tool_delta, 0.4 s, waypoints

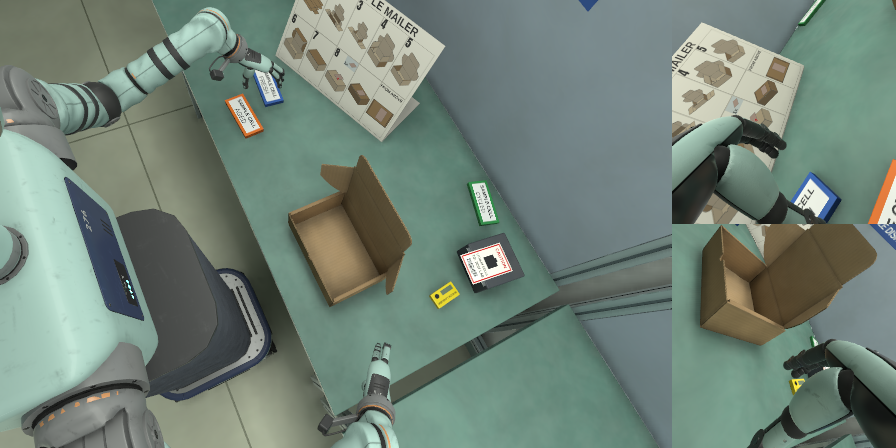R 181 831 -22, 15 98 8, 30 -12 94, 81, tips 13 -10 103, 18 89 104, 3 90 105. L -85 867 683, 4 100 3, -99 4 -14, 74, tips 13 4 104, 17 -82 105, 4 -82 105. Base. Camera 971, 12 94 33, 99 -12 0

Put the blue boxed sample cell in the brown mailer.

R500501501i500500500m500500500 L431483518494502473499i500500500m500500500
